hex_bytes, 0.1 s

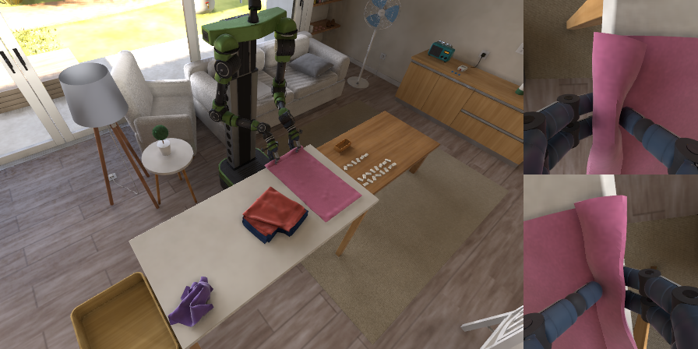R 157 1342 1316, 20 94 -29, -53 35 77, 13, tips 0 -16 145, 12 14 147, -12 15 146. L 309 1341 1436, 21 94 -28, 56 -35 -75, 13, tips 0 14 145, 12 -16 146, -12 -16 146. Base. Camera 2140, 4 75 66, 100 -5 0

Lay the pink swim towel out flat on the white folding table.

8027FF7EA76C7FA7E8E568008008008008008008008008007F88067ED88A7FF801E52800800800800800800800800800800800800
